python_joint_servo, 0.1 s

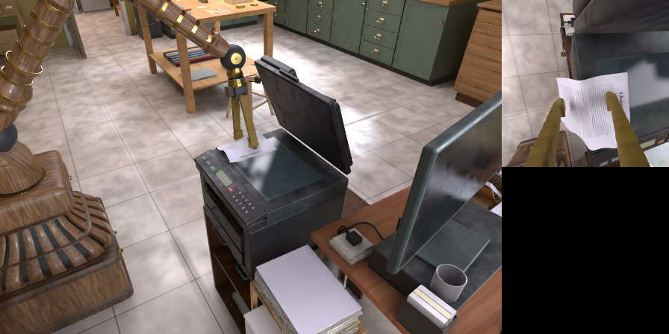R joints 21 37 93 -17 47 -11, 871 -404 844, 0 -23 -97, 1 -97 23, 110. Camera 311 -1480 1585, 38 71 -59, 87 -49 -3
arm.servo_j([0.372, 0.643, 1.615, -0.292, 0.821, -0.184])
arm.gripper.move(0.110)

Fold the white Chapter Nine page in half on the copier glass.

arm.servo_j([0.362, 0.647, 1.634, -0.337, 0.798, -0.148])
arm.gripper.move(0.108)
